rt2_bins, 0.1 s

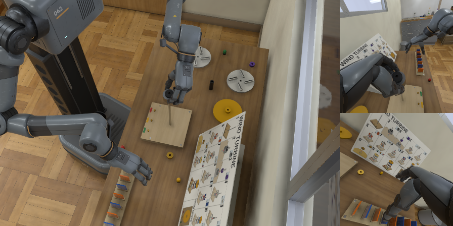R 531 -277 158, 3 0 -100, 98 18 3, 96, tips 17 -13 122, 29 106 123, 6 107 125, -18 107 121. L 504 2 254, -30 -36 -89, -75 66 -1, 40, tips 17 -18 123, 26 -75 124, 6 -74 124, -14 -43 57. Base. Camera 904 -566 1337, -29 40 -87, 84 55 -2

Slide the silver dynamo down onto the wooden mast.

0 128 128 128 128 128 128 0 128 128 128 128 128 128 128 128 128 128 128 128 128 128 126 128 128 128 188 128 128 128 128 128 128 128 128 128 128 128 128 128 128 128
